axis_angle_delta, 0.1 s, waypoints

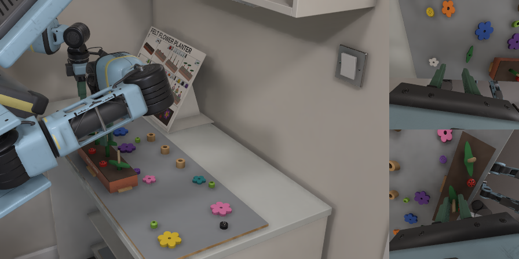R 448 0 104, 0 0 -100, -90 -43 0, 20. L 530 286 132, 0 0 -100, -34 -94 0, 40. Base. Camera -214 -1161 784, 59 68 -44, 76 -65 1

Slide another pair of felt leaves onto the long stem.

right position: -0.1 0.0 -0.1; gripper: 1.6
left position: 0.0 0.0 0.0; rotation: 0.52 -0.34 0.78 0.5
base: 0.0 0.0 0.0
